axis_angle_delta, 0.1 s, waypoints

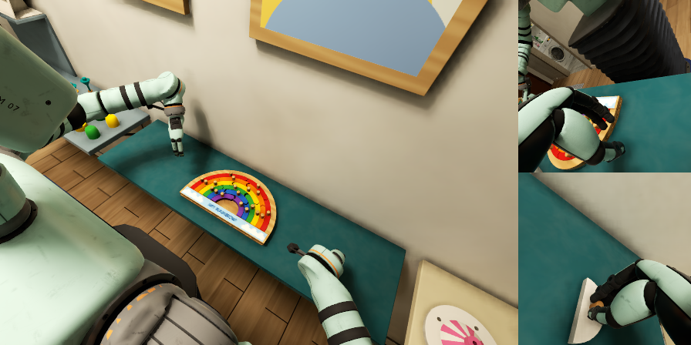R 403 -375 27, 0 0 -100, 91 -42 0, 5, tips 13 29 105, 21 45 106, 6 48 106. L 462 213 100, 0 0 -100, 64 77 0, 26, tips 13 -20 104, 20 -58 106, 6 -59 105. Base. Camera 70 -300 707, 58 29 -76, 53 -85 8

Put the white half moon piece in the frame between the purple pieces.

right position: -0.1 0.1 1.2; gripper: 0.0; thumb: 0.1 1.0 -0.4; index: -0.1 -0.5 -0.2; middle: 0.0 -0.5 -0.3
left position: 0.0 0.0 0.0; rotation: -0.30 -0.75 -0.59 0.3; gripper: 2.6; thumb: 0.0 0.0 0.0; index: 0.0 0.0 0.0; middle: 0.0 0.0 0.0
base: 0.0 0.0 0.0
